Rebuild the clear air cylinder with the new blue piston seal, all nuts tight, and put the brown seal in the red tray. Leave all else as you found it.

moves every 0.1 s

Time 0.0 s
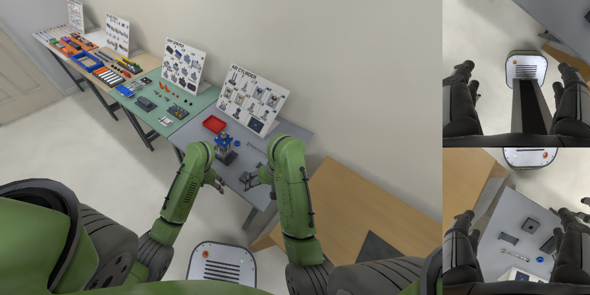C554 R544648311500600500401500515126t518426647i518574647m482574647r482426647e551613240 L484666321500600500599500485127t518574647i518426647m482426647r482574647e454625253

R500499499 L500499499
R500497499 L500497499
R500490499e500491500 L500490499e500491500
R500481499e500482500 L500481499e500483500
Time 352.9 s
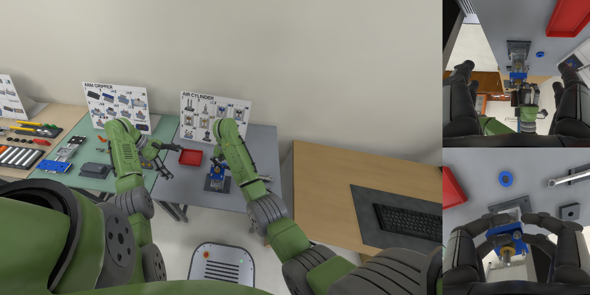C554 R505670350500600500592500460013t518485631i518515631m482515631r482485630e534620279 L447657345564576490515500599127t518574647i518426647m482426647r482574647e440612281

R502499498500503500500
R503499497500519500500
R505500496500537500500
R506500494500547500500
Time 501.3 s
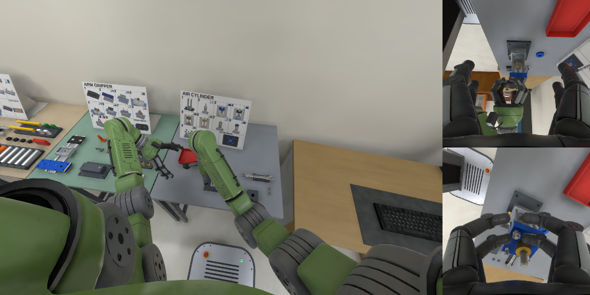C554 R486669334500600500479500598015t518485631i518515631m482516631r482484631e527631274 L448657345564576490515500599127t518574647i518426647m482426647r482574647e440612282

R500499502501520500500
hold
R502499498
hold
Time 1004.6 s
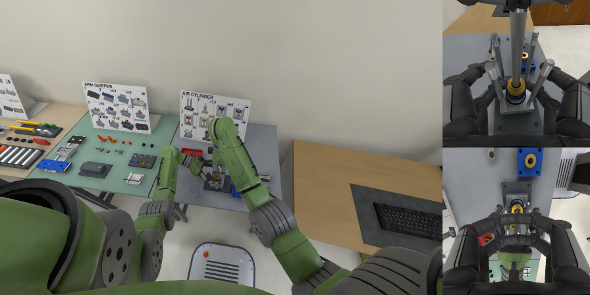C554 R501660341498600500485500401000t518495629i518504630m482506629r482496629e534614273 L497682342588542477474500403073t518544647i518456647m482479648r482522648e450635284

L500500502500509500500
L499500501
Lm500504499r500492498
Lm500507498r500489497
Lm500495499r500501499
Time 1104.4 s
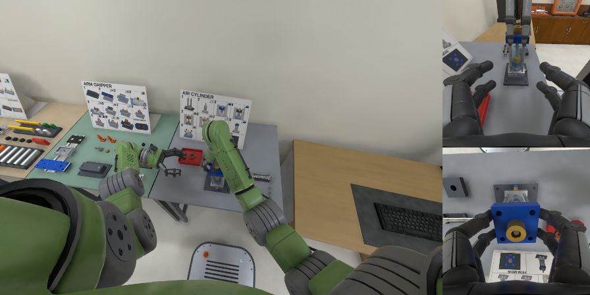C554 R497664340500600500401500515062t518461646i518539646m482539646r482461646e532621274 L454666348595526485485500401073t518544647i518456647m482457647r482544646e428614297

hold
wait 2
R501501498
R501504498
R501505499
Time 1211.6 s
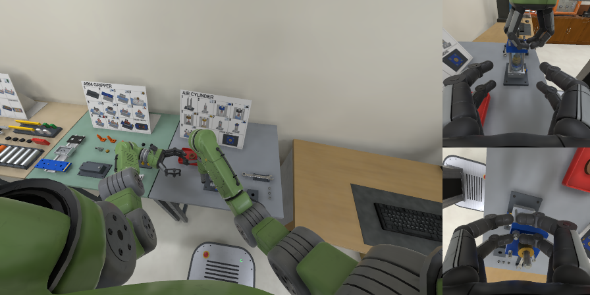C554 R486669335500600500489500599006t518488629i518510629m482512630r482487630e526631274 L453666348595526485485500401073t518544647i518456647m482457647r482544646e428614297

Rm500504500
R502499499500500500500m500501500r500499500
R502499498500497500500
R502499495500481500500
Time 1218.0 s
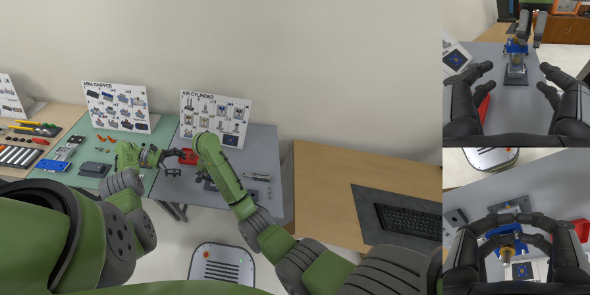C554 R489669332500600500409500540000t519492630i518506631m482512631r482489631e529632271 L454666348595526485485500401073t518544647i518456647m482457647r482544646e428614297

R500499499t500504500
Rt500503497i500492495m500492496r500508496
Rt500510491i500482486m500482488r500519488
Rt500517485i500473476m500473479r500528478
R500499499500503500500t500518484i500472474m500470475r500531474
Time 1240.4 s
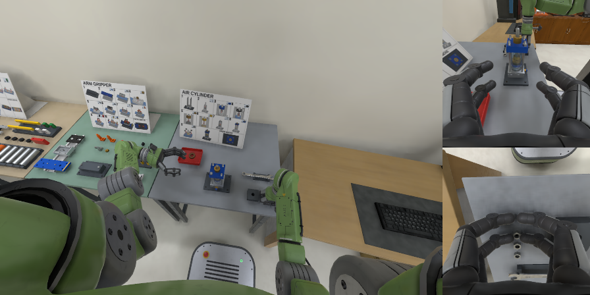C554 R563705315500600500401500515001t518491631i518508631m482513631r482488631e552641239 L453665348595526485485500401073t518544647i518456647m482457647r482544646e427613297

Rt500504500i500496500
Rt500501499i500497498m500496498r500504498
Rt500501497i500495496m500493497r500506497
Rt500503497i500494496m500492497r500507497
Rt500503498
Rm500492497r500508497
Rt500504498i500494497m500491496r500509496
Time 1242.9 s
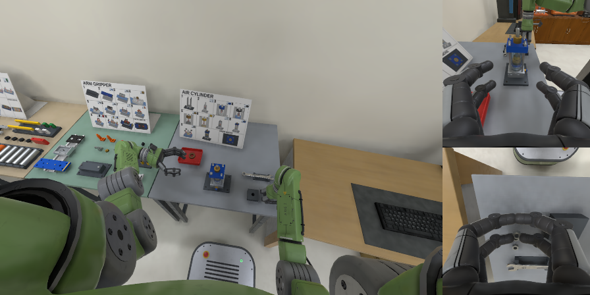C554 R563699315500600500401500511000t518494629i518504629m482512631r482489631e552640239 L453665348595526485485500401073t518544647i518456647m482457647r482544646e427613297

R499479501500485500500t500512491i500481486m500477484r500523484
R497478502500482500500t500513491i500480485r500523483
R494480504499481500500m500476483r500524483
R492482505499481500500t500513490i500479484m500475482r500525482
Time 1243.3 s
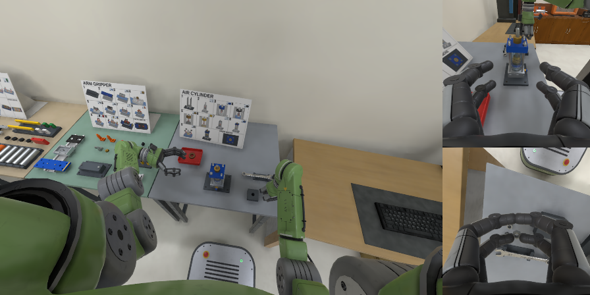C554 R561690317500600500402500483000t518494629i518504629m482512631r482489631e552638241 L453665348595526485485500401073t518544647i518456647m482457647r482544646e427613297

R492484507500481500500t500514489i500479483m500475481r500525481
R492484507500480500500i500478482m500474480r500526480
R491484507500480500500t500515489i500477482m500473480
R491484506500481500500i500477481m500473479r500527479
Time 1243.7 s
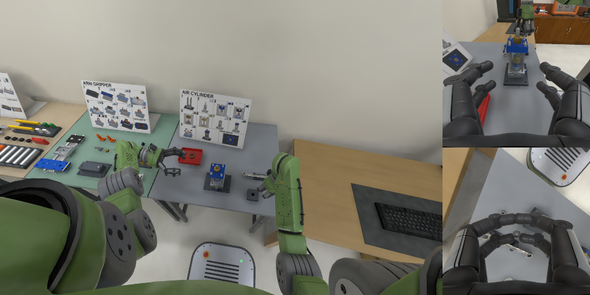C554 R557683320501600500410500456000t518495629i518504629m482512631r482489631e552636244 L453665348595526485485500401073t518544647i518456647m482457647r482544646e427613297

R492485506500481500500t500515488m500472478r500528478
R492485506500481500500t500516488i500476480
R491485507500481501500t500516487i500475479m500471477r500529477
R491485507500480501500m500471476r500529476
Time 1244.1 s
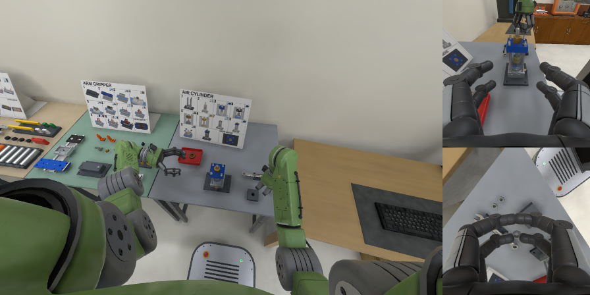C554 R554677323500600500426500433000t518495629i518504629m482512631r482489631e552633248 L453665348595526485485500401073t518544647i518456647m482457647r482544646e427613297

R491485507500480500500t501517487i500474478m500470476r500530476
R491485506500481500500t501517486i500474477m500470475r500530475
R491485506500481500500i500473476m500469474r500531473
R490487507500481500500t499518485
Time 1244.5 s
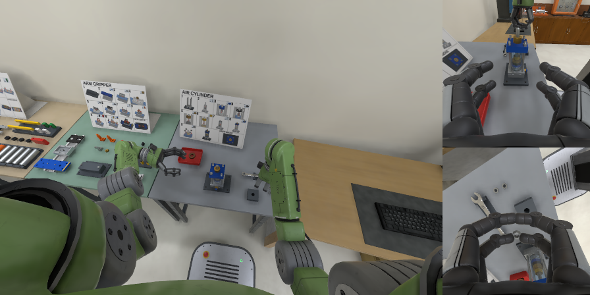C554 R550672326501600500445500417000t519495629i518504629m482512631r482489631e551629251 L453665348595526485485500401073t518544647i518456647m482457647r482544646e427613297

R489489508500481500500t499518485i500473475m500468473
R488491508500481501500
R487491508500480501500r500532473
R486492509500480500500
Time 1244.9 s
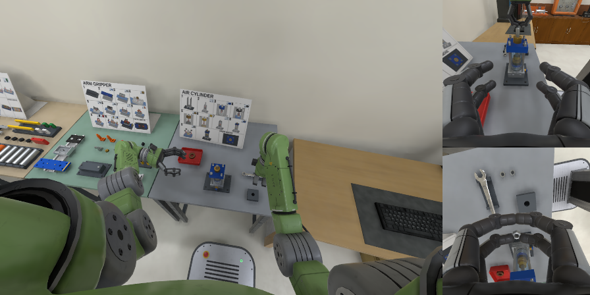C554 R544668330500600499474499404000t518495629i518504629m482512631r482489631e550625256 L453665348595526485485500401073t518544647i518456647m482457647r482544646e428613297

R486493509500481500500
R487493509501481500500
R487492509501481501500
R487492509500481501500
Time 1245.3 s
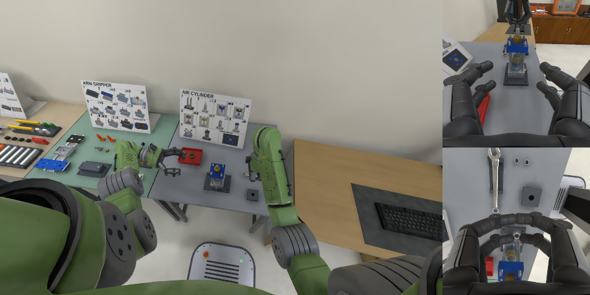C554 R539665334501600500497500400000t518495629i518504629m482512631r482489631e549622260 L453665348595526485485500401073t518544647i518456647m482457647r482544646e428613297

R487492509500480500500
R487493509500480500500
R487493509501481501500
R487492508501481501500
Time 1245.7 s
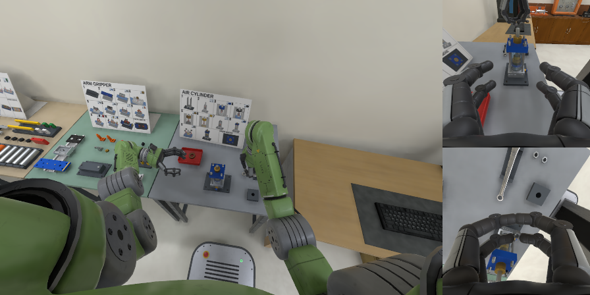C554 R533662338501600499526499403000t518495629i518504629m482512631r482489631e546619265 L453665348595526485485500401073t518544647i518456647m482457647r482544646e428613297

R487492508500481500500
R486492509500481500500
R485493509500481500500
R484494508501481501500
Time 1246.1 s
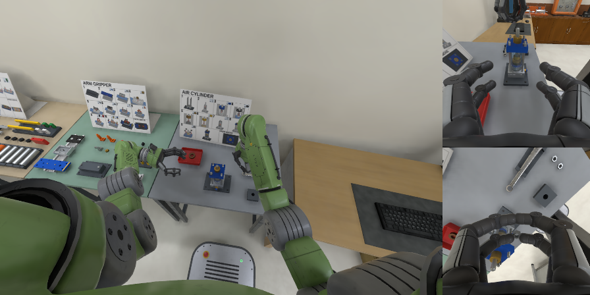C554 R527660342501600499551499414000t518495629i518504629m482512631r482489631e544615270 L453665348595526485485500401073t518544647i518456647m482457647r482544646e428613297

R481496507501480501500
R479498506500480500500
R477498506500481500500
R476498507501481501500
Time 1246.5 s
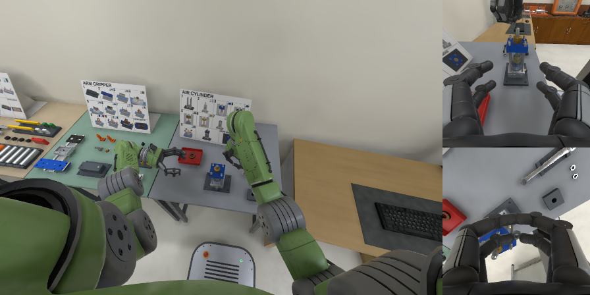C554 R517658346501600500576499434000t518495629i518504629m482512631r482489631e540613274 L453665348595526485485500401073t518544647i518456647m482457647r482544646e428613297

R475499506501481501500
R475501505500482500500
R479503504500484500500
R484508503501487501500
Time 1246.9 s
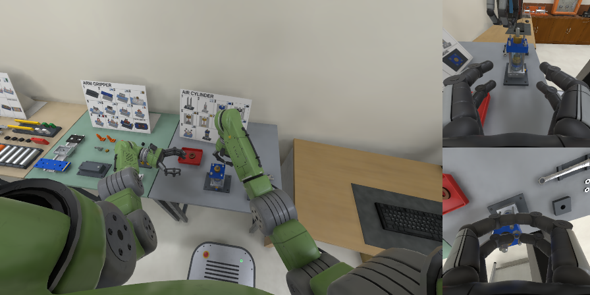C554 R507660349501600499589499455000t518495629i518504629m482512631r482489631e535610278 L453665348595526485485500401073t518544647i518456647m482457647r482544646e428613297

R490510502501492501500
R496509500
R500506499500499501500
hold
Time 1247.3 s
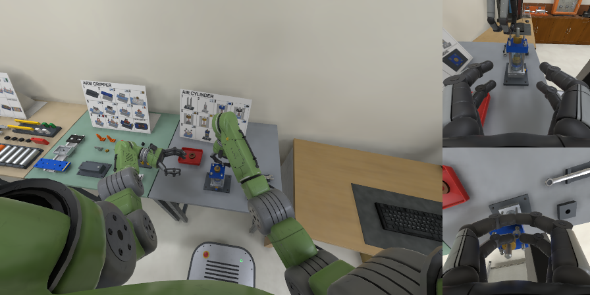C554 R505663349500600499592500460000t518495629i518504629m482512631r482489631e534612279 L454665348595526485485500401073t518544647i518456647m482457647r482544646e428613297

hold
hold
R502500499
R502501499
R502502499
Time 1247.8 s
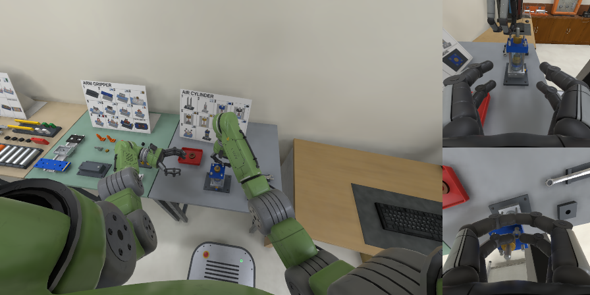C554 R506664349500600500592500460000t518495629i518504629m482512631r482489631e535612279 L453665348595526485485500401073t518544647i518456647m482457647r482544646e428613297

R501502499501500500500
R501501499
R501501499
R501502499
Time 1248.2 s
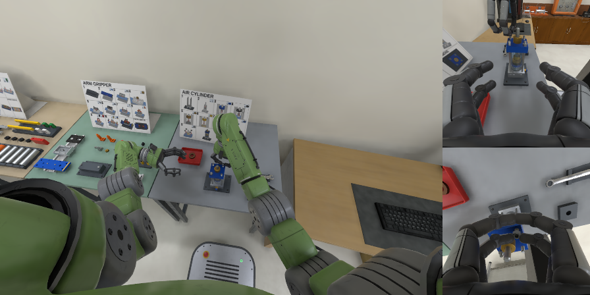C554 R506664350500600500592500460000t518495629i518504629m482512631r482489631e535613278 L453665348595526485485500401073t518544647i518456647m482457647r482544646e428613297

R501503499
hold
hold
hold
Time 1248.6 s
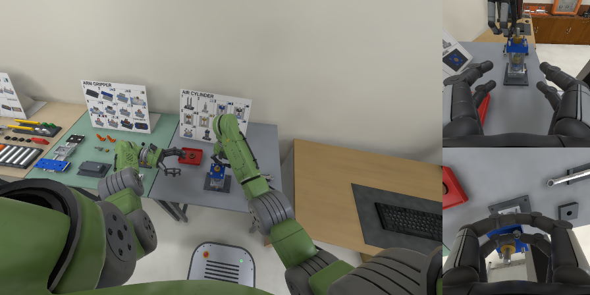C554 R506665350500600500592500460000t518495629i518504629m482512631r482489631e535613278 L453665348595526485485500401073t518544647i518456647m482457647r482544646e428613297

hold
R501500499
R502501499
R502502499
R501502499
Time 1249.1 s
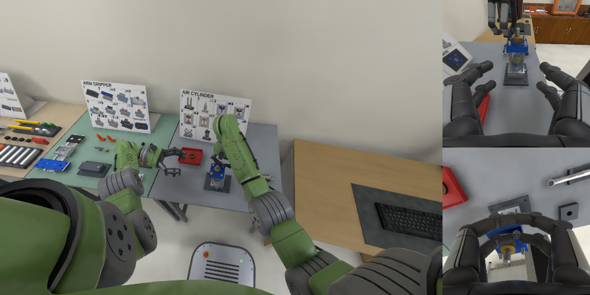C554 R506666350500600500592500460000t518495629i518504629m482512631r482489631e535613278 L454665348595526485485500401073t518544647i518456647m482457647r482544646e428613297

hold
hold
R502499500
hold
R502499500500503500500
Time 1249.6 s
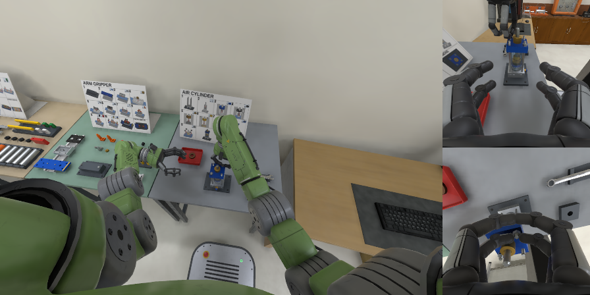C554 R506666350500600500592500460000t518495629i518504629m482512631r482489631e535614278 L454665348595526485485500401073t518544647i518456647m482457647r482544646e428613297

R504499498500519500500
R507499497500537500500
R507499495500547500500
R507499494500549499500
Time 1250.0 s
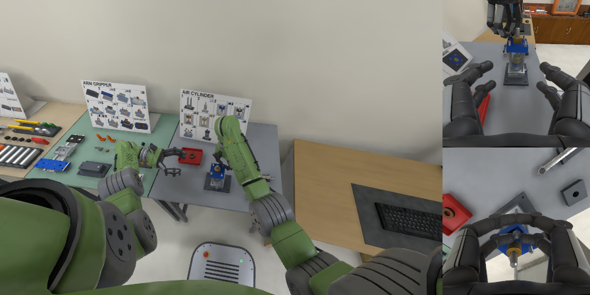C554 R507666348500600500567500425000t518495629i518504629m482512631r482489631e536616277 L454665348595526485485500401073t518544647i518456647m482457647r482544646e428613297

R505499493500549499500
R504499493500546500500
R503499495500530500500
R502499498500513500500
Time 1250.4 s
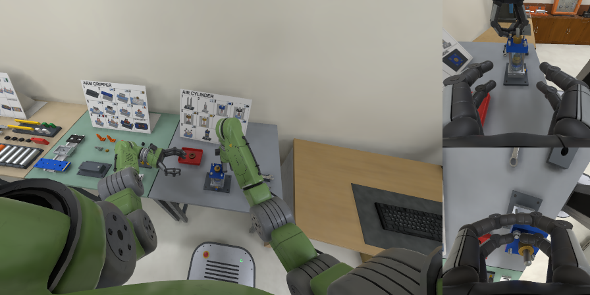C554 R508666346500600500513500401000t518495629i518504629m482512631r482489632e536619276 L454665348595526485485500401073t518544647i518456647m482457647r482544646e428613297

R502499499
hold
Ri500473476r500531473
Rt500512491i500480484m500475481r500525481
Rt500500498i500497496m500490493r500509493
Rt500491501i500510501m500502498r500497498
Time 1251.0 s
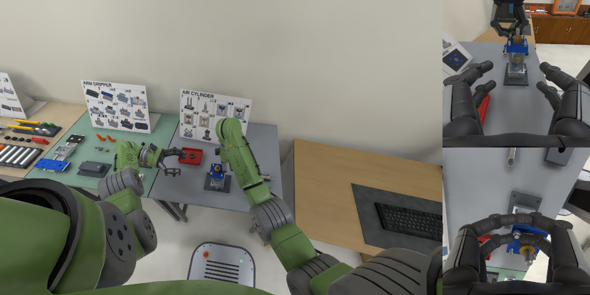C554 R508666346500600500511500401000t518494629i518504629m482512632r482489632e536619276 L454665348595526485485500401073t518544647i518456647m482457647r482544646e428613297

Rt500490502i500511502m500504499r500495499
Ri500510502r500495499
Rr500496501
Rr500499500
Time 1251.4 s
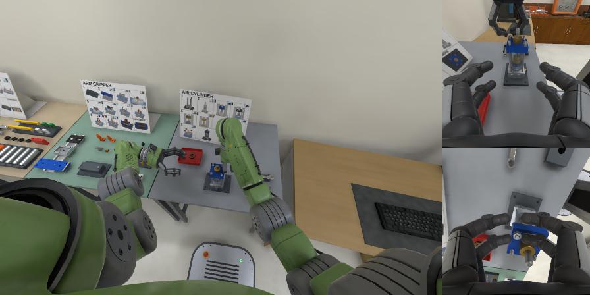C554 R509666346500600500511500401014t518484631i518515630m482516630r482484630e536619275 L453665348595526485485500401073t518544647i518456647m482457647r482544646e428613297

R500499499500496500500
R499499501500480500500
R498499504500463500500
R498500505500454500500
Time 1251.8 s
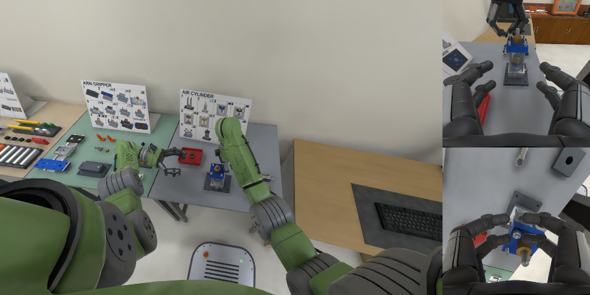C554 R508666347501600500537499407015t518484631i518516630m482516630r482484630e536618277 L453665348595526485485500401073t518544647i518456647m482457647r482544646e428613297

R497500505500452500500
R496499504500451501500
R495499503500454501500
R497500501501471500500
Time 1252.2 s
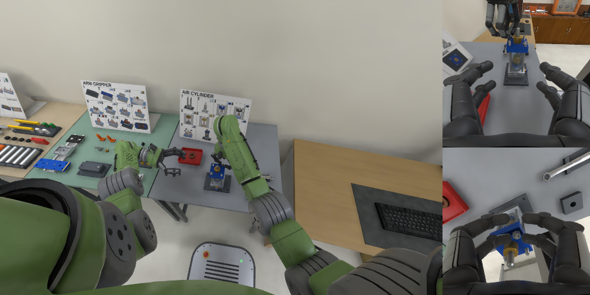C554 R506667349500600500587499451015t518484631i518516630m482516630r482484630e535614278 L453665348595526485485500401073t518544647i518456647m482457647r482544646e428613297

R500500499501489500500
hold
hold
R501499499t501504499i500497500m500497500r500502500
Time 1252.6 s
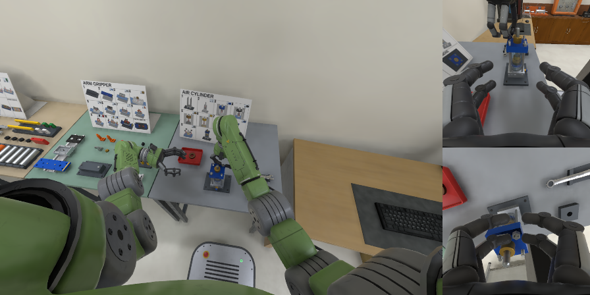C554 R506667350501600500592500460015t518484631i518516630m482516630r482484630e535614278 L453665348595526485485500401073t518544647i518456647m482457647r482544646e428613297

Rt501506499i500495500m500495500r500505500
Rt500505500
Rt500504500i500495500m500495500r500505500
Rt500503500i500495500m500495500r500505500
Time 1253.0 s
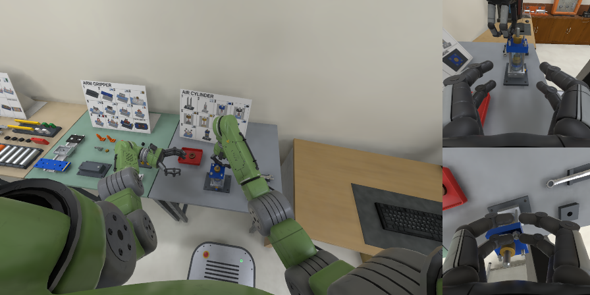C554 R506667350500600500592500460005t518490631i518511630m482512631r482488631e535614278 L453665348595526485485500401073t518544647i518456647m482457647r482544646e428613297

Rt500503500i500495500m500499500r500499500
Rt500503500i500495500m500500499r500500499
Rt500504500r500500499
Rt500501499i500497498m500495498r500505498
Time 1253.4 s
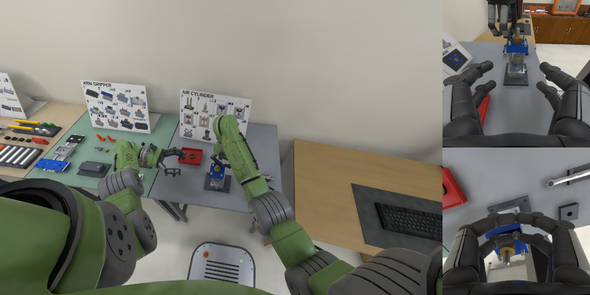C554 R506667350500600500592500460000t519493631i518507631m482512631r482488631e535614278 L453665348595526485485500401073t518544647i518456647m482457647r482544646e428613297

Rt500507494i500487491m500485492r500515492
R501500499i500487490m500484491r500515491
Rt500507494i500487491r500516490
R501500498500503500500t500508495i500487491m500483490r500517490
R503500497500519500500t500508495i500487491m500482489r500518489
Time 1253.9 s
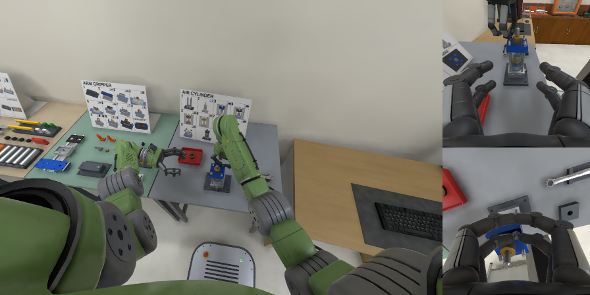C554 R506667350501600500590500456000t519494629i518505629m482512631r482488631e535614278 L453665348595526485485500401073t518544647i518456647m482457647r482544646e428613297

R505501495500537500500t500508494i500486490m500481488e502503498
R506501494500547500500t500509494i500485490r500519488
R505500493500549500500i500485489m500480487r500519487
R504500492500549500500t500510494i500484489m500479487r500520487
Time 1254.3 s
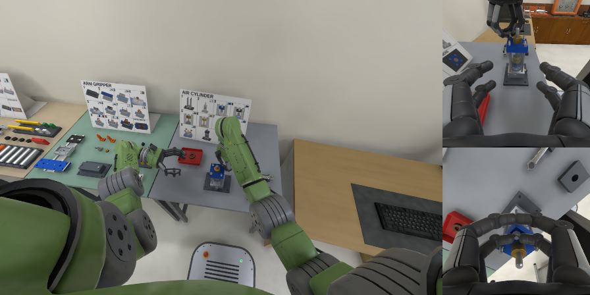C554 R508667348500600500545500411000t519494629i518504629m482512631r482488631e536616277 L453665348595526485485500401073t518544647i518456647m482457647r482544646e428613297

R503500492500546500500t500510493i500484488m500478486r500521486
R502500494500530500500i500483487m500478485
Rt500511492i500482487m500477484r500522485
Ri500482486r500523484
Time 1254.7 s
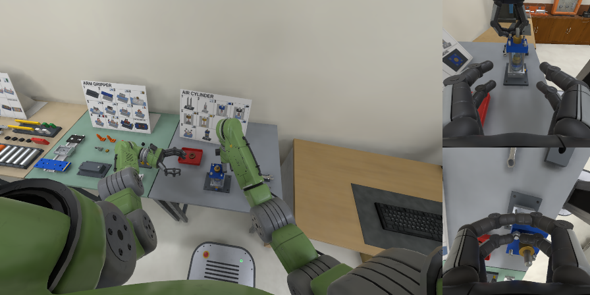C554 R509667346500600500511500401000t519494629i518504629m482512631r482488631e536619275 L453665348595526485485500401073t518544647i518456647m482457647r482544646e428613297

Rt500512491i500481485m500476483r500524483
Ri500481486
Rt500507495i500487491m500482488r500518488
Rt500498499i500500498m500494495r500506495
Rt500491501i500510501m500503499r500497499
Rt500491502i500511502m500504500r500496500
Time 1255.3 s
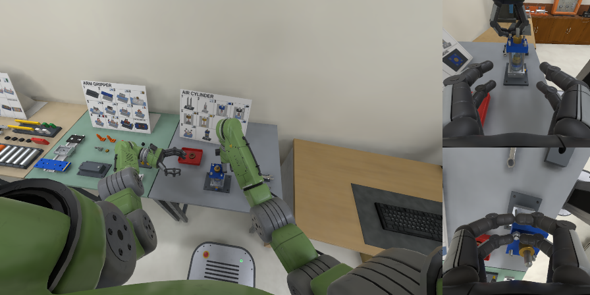C554 R509667346500600500512500401003t519489629i518509629m482512630r482488630e536619275 L453665348595526485485500401073t518544647i518456647m482457647r482544646e428613297

Rm500505500
Rm500503501
hold
R501499499500497500500
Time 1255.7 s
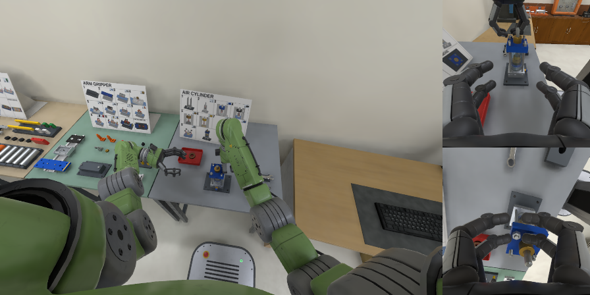C554 R509667346500600500512500401014t519484631i518515631m482516631r482485631e536619275 L453665348595526485485500401073t518544647i518456647m482457647r482544646e428613297

R500499502500481500500
R499499505500463500500m500499500
R498499506500454500500
R497499505501452500500
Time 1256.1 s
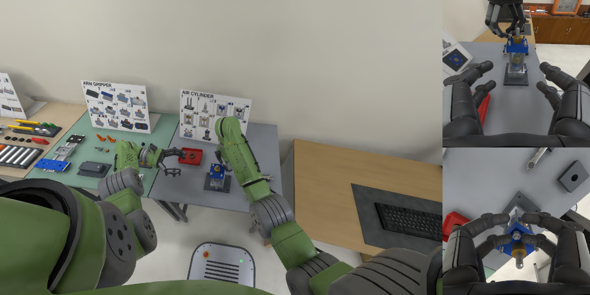C554 R508667348501600499559499419015t519484631i518515631m482515631r482484631e536616277 L453665348595526485485500401073t518544647i518456647m482457647r482544646e428613297

R495499504501451500500
R495499503500454500500
R497499501500471500500
hold
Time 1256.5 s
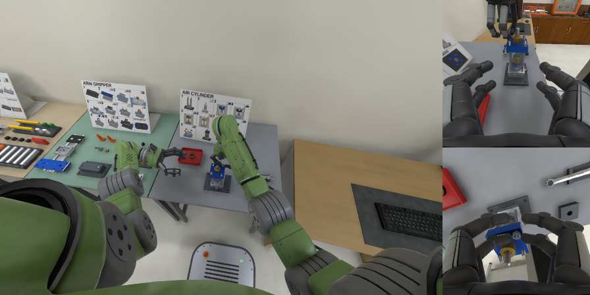C554 R506667350501600500592499460015t519484631i518515631m482515631r482484631e535613278 L453665348595526485485500401073t518544647i518456647m482457647r482544646e428613297

hold
R501500499500500501500
hold
hold
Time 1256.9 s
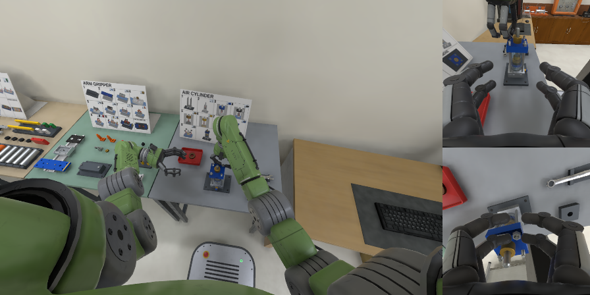C554 R506667350500600500592500460015t519484631i518515631m482515631r482484631e535613278 L453665348595526485485500401073t518544647i518456647m482457647r482544646e428613297

Rt500503500i500497500m500497500r500503500
R501499498t500505500i500495500m500495500r500505500
Rt500505500i500495500m500495500r500505500
Rt500504500i500495500m500495500r500505500
Rt500504500i500495500m500500499r500501500
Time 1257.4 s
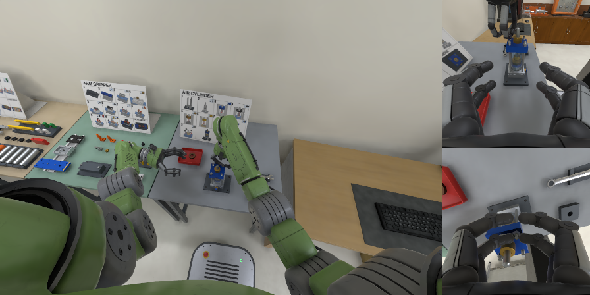C554 R506667350500600500592500460004t519490631i518510631m482512631r482488631e535613278 L453665348595526485485500401073t518544647i518456647m482457647r482544646e428613297

Rt500504500i500495500m500500499r500500499
Rt500504500i500495500r500500499
Rt500499499i500499499m500499499r500502499
Rt500502497i500495496m500494497r500507497
hold
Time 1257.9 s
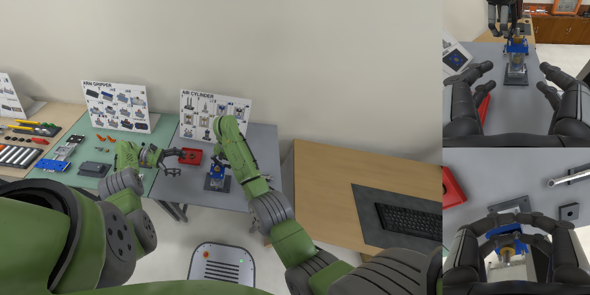C554 R506667350500600500592500460000t519492630i518505630m482512630r482488631e535613278 L453665348595526485485500401073t518544647i518456647m482457647r482544646e428613297

Rm500493497
Rt500503499i500495498r500508497
R502499498500503500500t500504498i500494497m500492496r500509496
R504499497500519500500m500491496
R506500495500537500500t500504497i500493496m500490495r500510494
